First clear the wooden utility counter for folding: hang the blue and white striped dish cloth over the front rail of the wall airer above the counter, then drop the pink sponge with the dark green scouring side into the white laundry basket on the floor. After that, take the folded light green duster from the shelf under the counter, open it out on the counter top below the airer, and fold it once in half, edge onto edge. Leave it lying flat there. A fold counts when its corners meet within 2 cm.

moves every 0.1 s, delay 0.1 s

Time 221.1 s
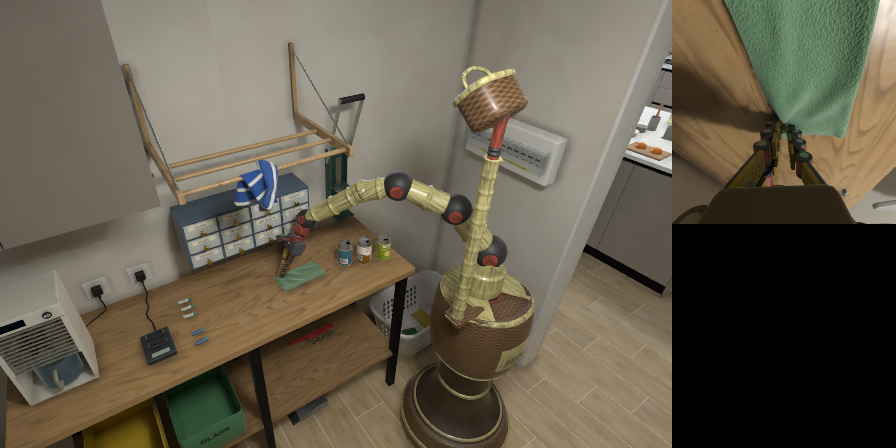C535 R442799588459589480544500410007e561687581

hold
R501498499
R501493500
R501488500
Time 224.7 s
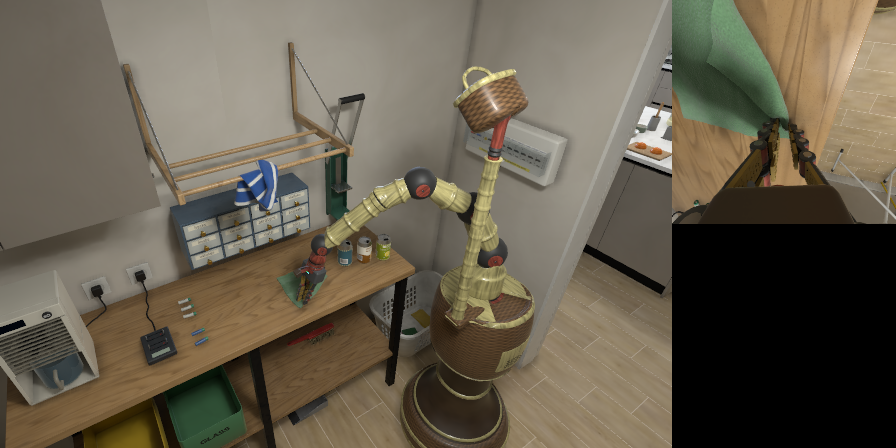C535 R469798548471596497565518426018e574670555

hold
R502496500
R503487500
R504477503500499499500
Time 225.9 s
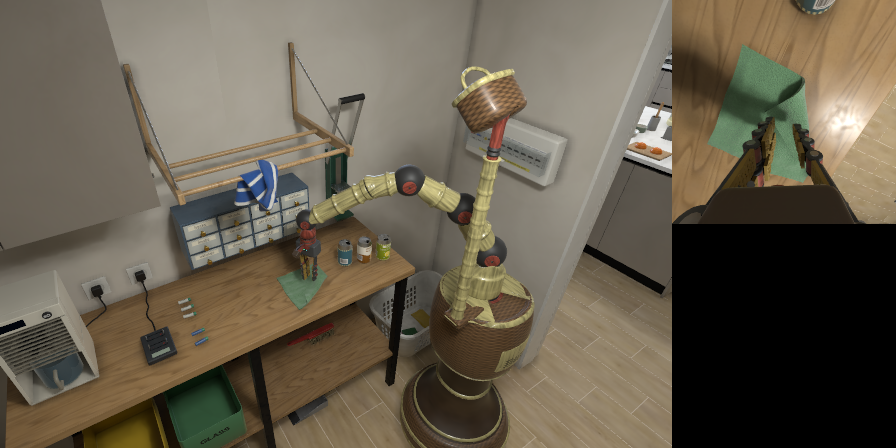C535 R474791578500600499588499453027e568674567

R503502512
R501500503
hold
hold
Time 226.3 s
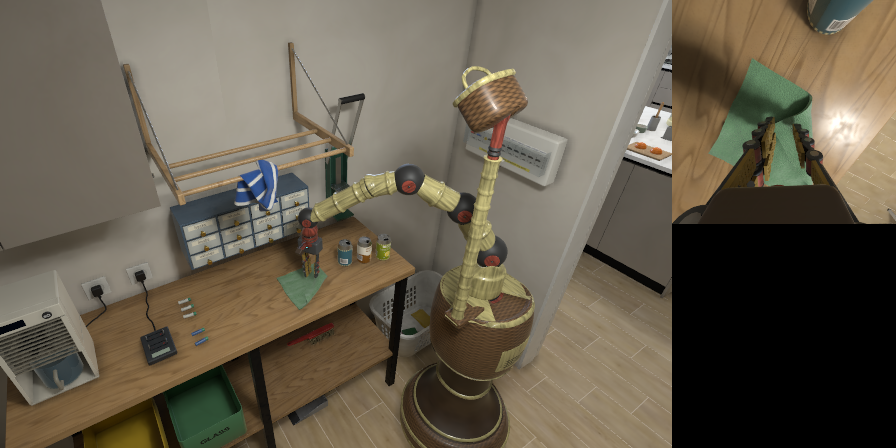C535 R475793582500600500590500457027e568675570

hold
hold
R499499498504495499503
R498501496507490498500
R497503493509487498500
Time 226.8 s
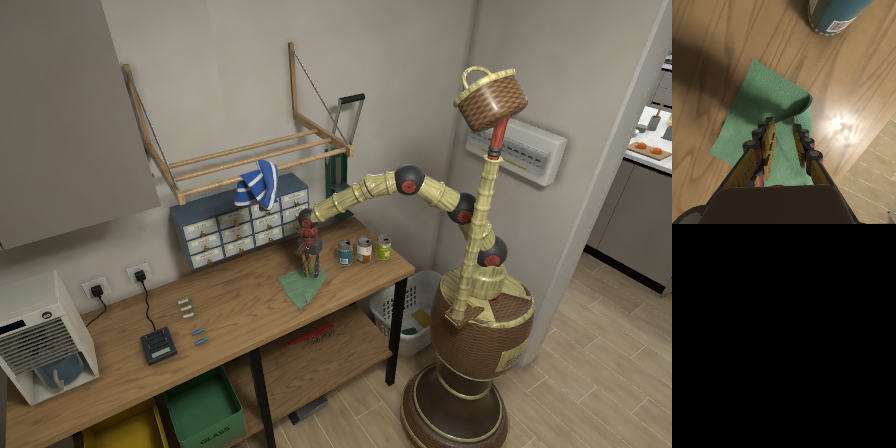C535 R475793582501600502591500459027e567675569

R497503494511486497500
R497502494511486497500
R497502495510487498500
R498502496509488498500
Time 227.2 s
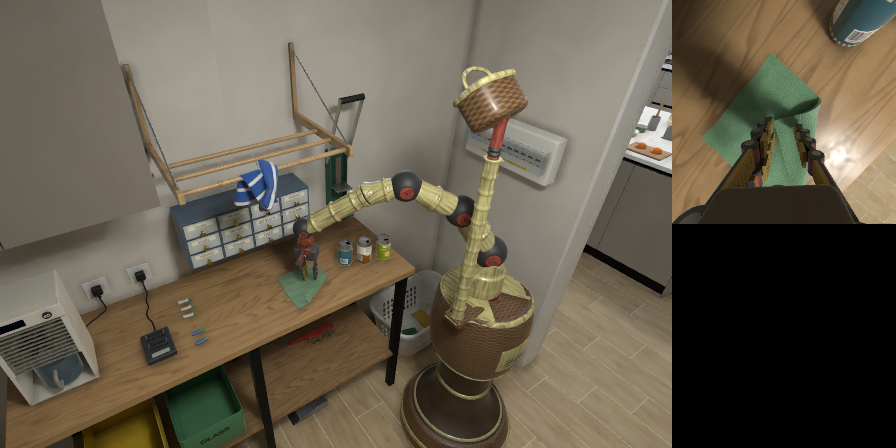C535 R473795579503598517598501479030e564678563

R499501496508491498500
R500499497505495499500
hold
hold
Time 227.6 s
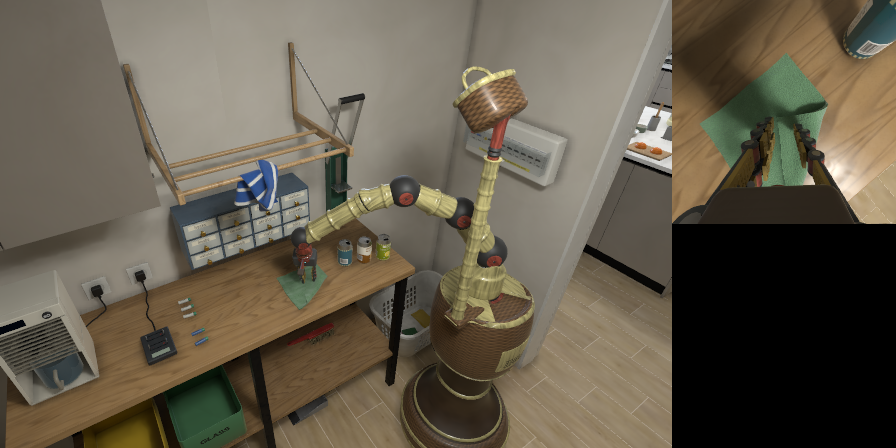C535 R471796578503596529600500492030e563680559

hold
R501500500
R501502499
R502503499
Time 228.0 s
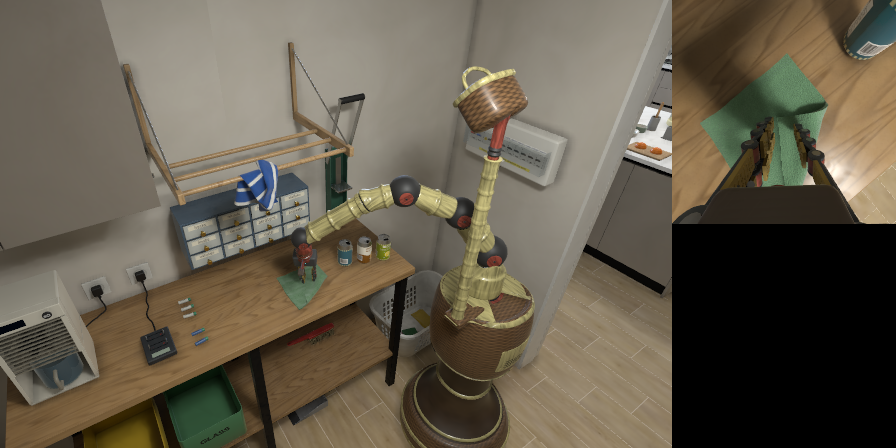C535 R471796578502596529600500492030e563680559

R502503500
R502502500
R501502500
R501503500
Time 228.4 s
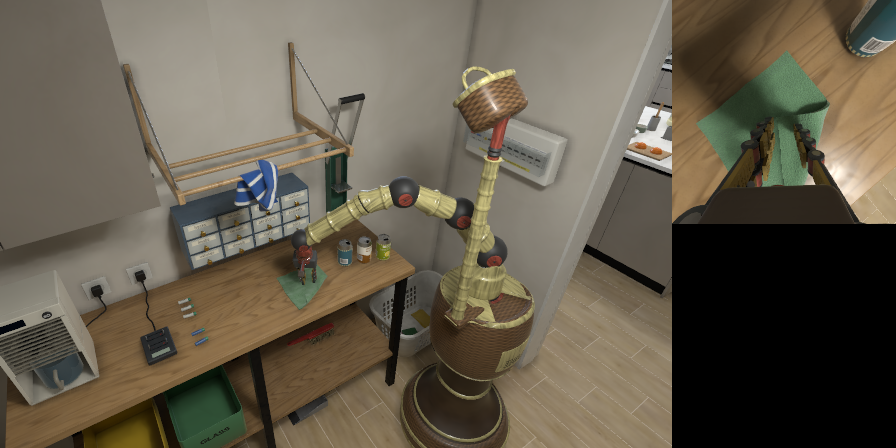C535 R471798578502596529600500492030e562681559

R502504500
R502498500
hold
hold
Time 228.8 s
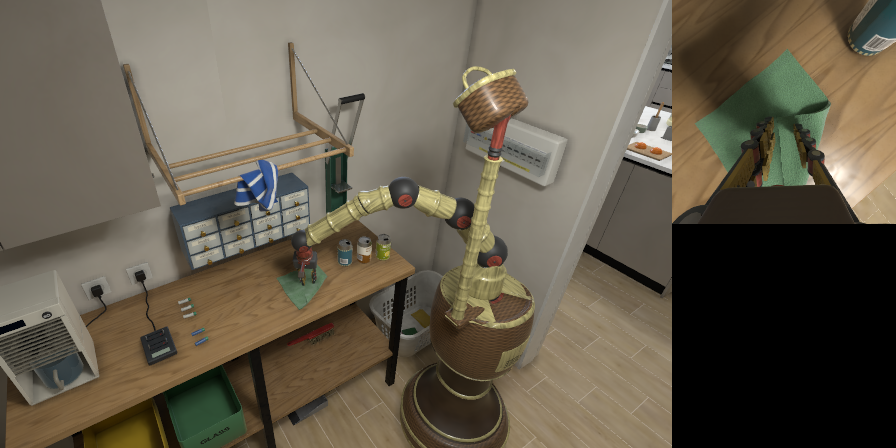C535 R471799578502596529600500492030e562681559

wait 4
R502499499500500500490
R502499499500500500490
R502499500500500500490
hold
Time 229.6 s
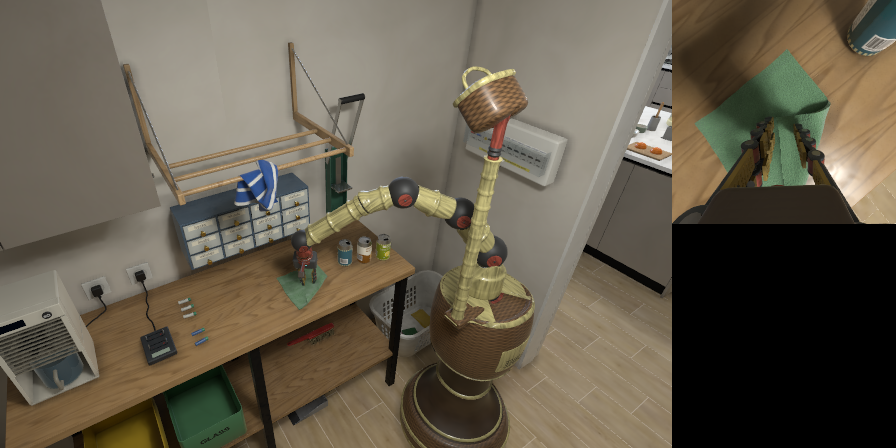C535 R471799578502596529600500492030e562681559

R501499500500500500490
R501498499500500500490
R502498499500500500490
R502498500500500500490
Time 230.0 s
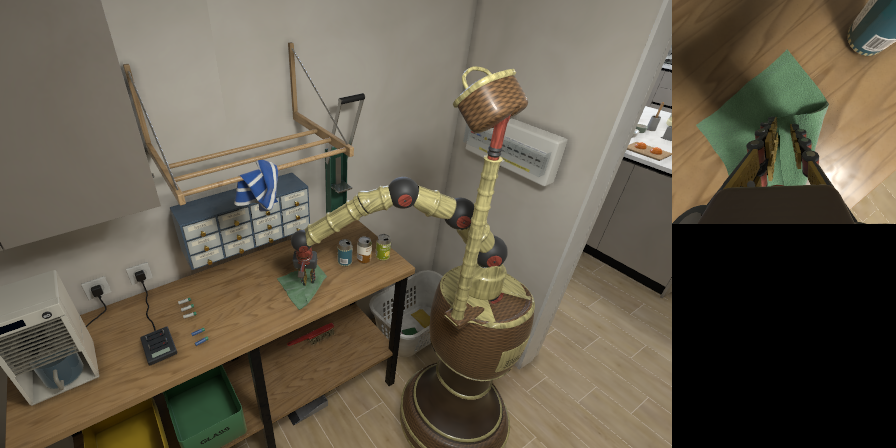C535 R471799578502596528600500492020e562681559

R501498500500500500492
R501498500500500501495
hold
hold
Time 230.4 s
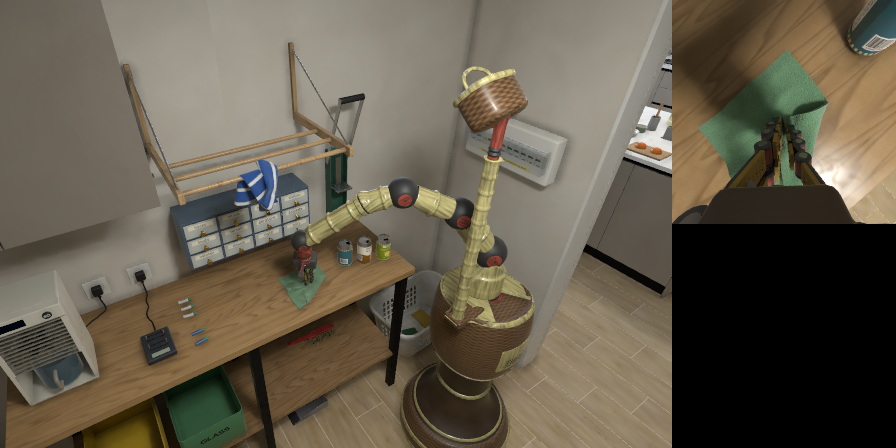C535 R471799578502596528600500492005e562681559

hold
hold
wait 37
R502493500
R502488500
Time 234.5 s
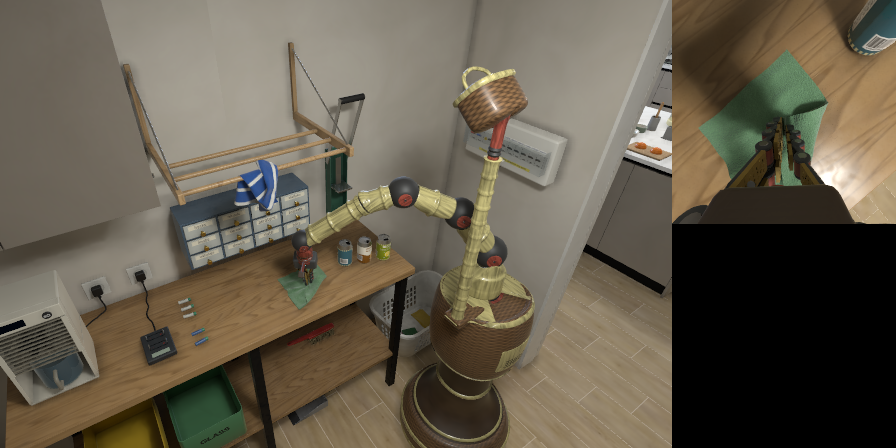C535 R471799578502596528600500492005e562681559

R501484499500500500500
R501485499
R501490500
hold
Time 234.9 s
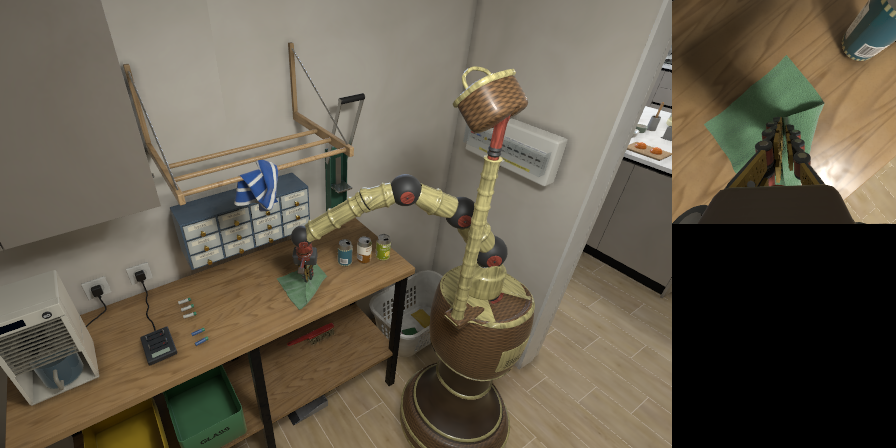C535 R471794578502596528600500492004e564679559

R501498500
hold
hold
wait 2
R510492496500504500500
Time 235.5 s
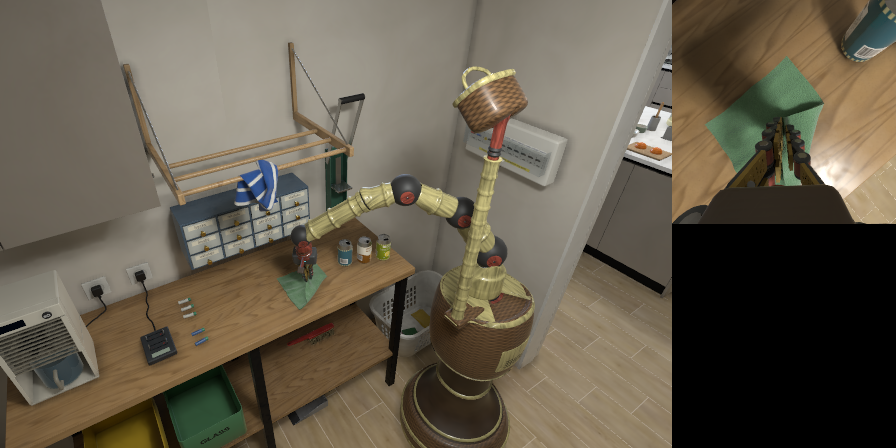C535 R471794578502596528600500492004e564679559

R518486493499509501500
R522483490497512503500
R523486490497514505500
R523491491497515507500
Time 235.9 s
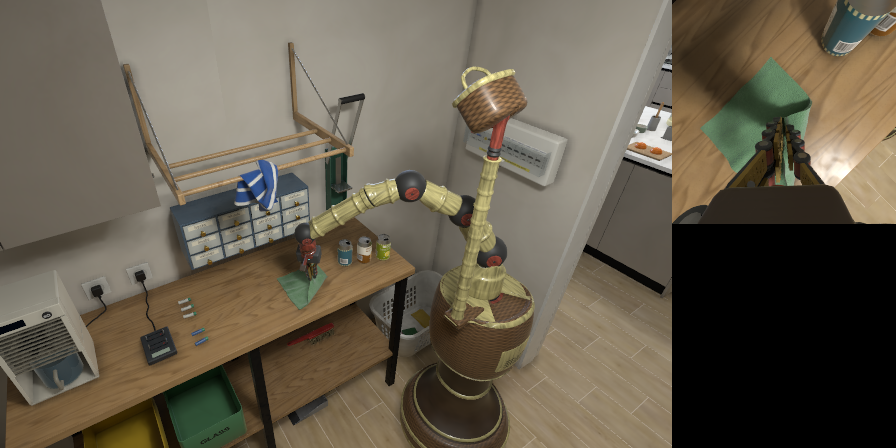C535 R477790575503596526598502481004e569673558

R522495491496514508500
R520496491496514508500
R520499491496514508500
R520503491497513507500
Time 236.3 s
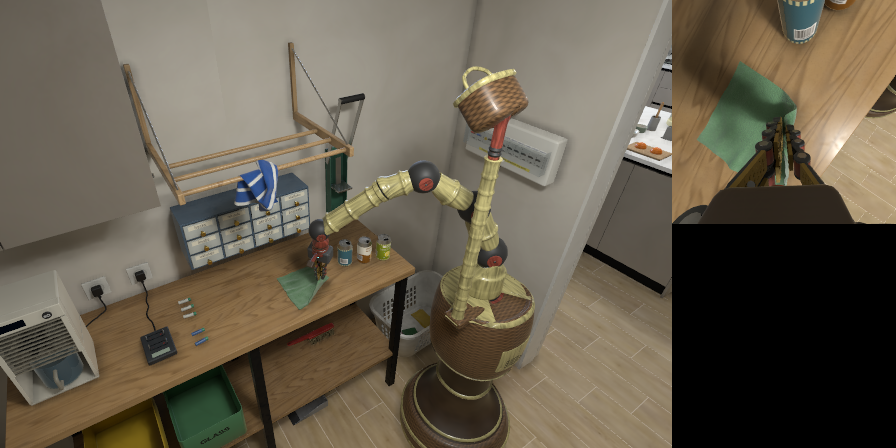C535 R486787571497598521591511460004e579665558

R521508491497513506500
R520514491496513505500
R519518491496512504500
R517518493497510504500
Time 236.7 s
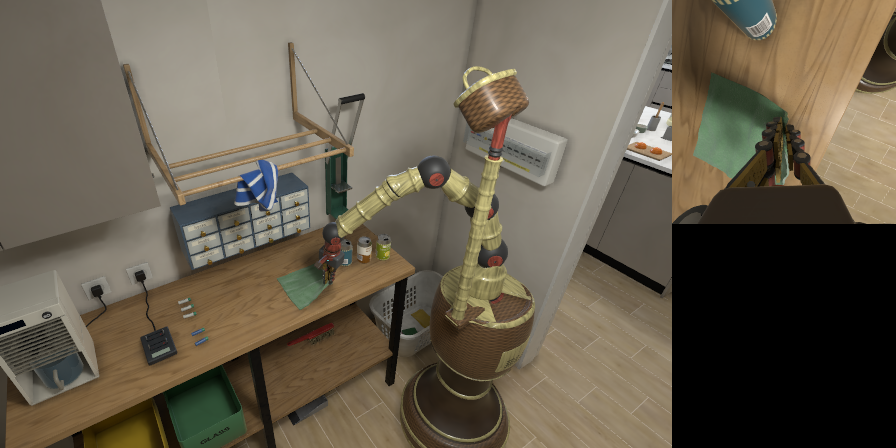C535 R495792568491598517580517442004e585661558

R513514494498508503520
R509507496498504501500
hold
hold
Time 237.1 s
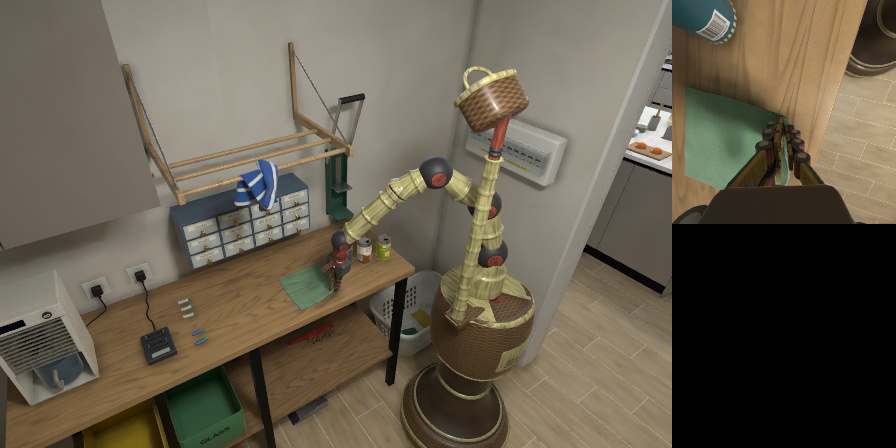C535 R500798565489598514572518433004e587661558

hold
hold
hold
hold
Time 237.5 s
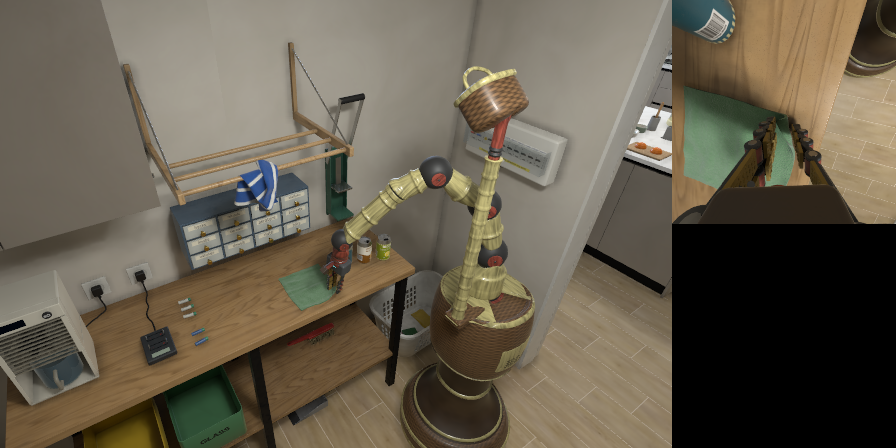C535 R500798565489598514572517433024e587661558

R501497500499500500506
R496489502495501496500
R489480504490501492500
R475478508489503493500
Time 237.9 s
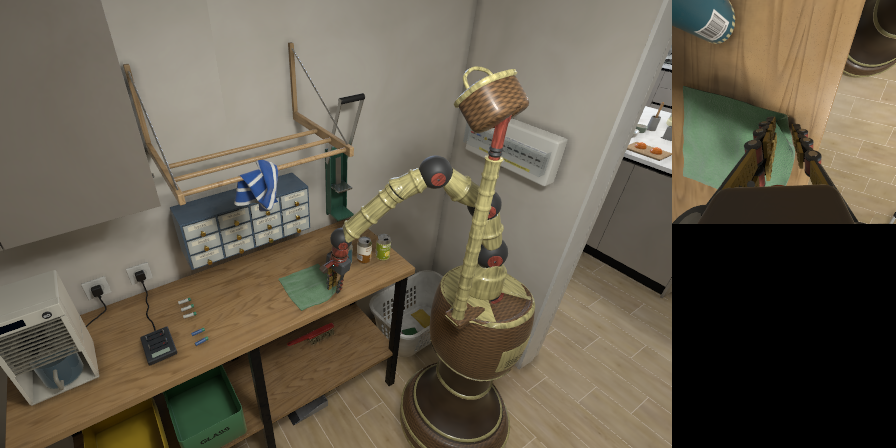C535 R499797565492599511572514432024e586661559

R464481512493504495500
R457487514497505497500
R454492515499506500500
R453496515500506501500
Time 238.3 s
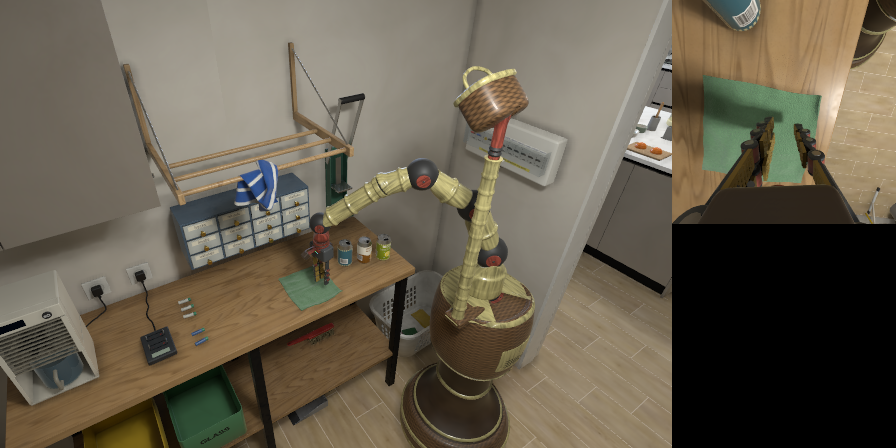C535 R484789570501600500569500427030e575668564

R453498516500506501500
R454501517500506501500
R454503517500505501500
R456504515501505501500
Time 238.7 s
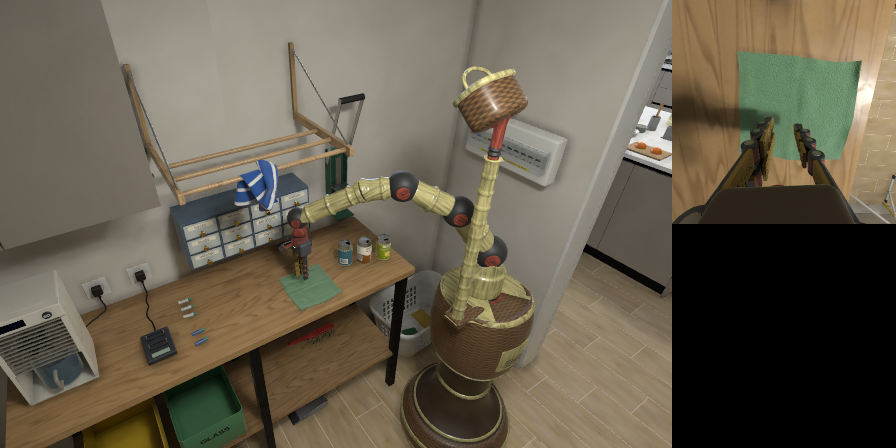C535 R463789577501600500562499421030e561682568

R460506513501505502500
R469508510
R481508507
R492503504500500501500
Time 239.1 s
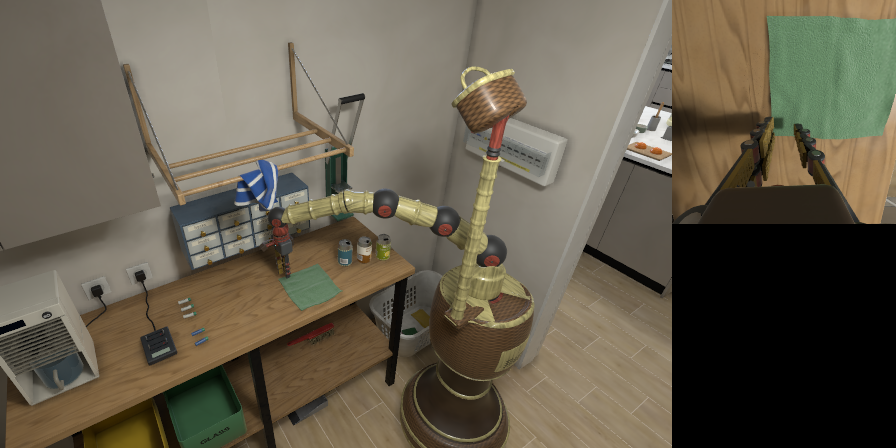C535 R445792583501600500557499418030e548702571

R499499501
hold
hold
hold
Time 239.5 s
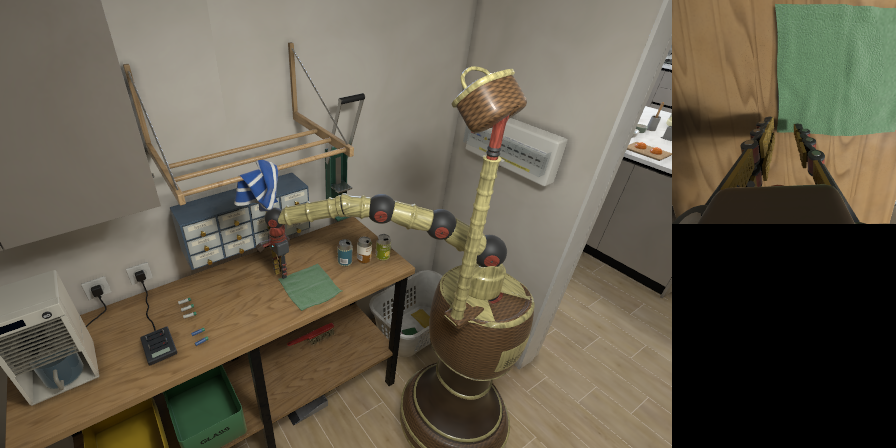C535 R443794584500600500557500418030e546706572

R502501500
R502503500
R503504501500501500500
R503503501
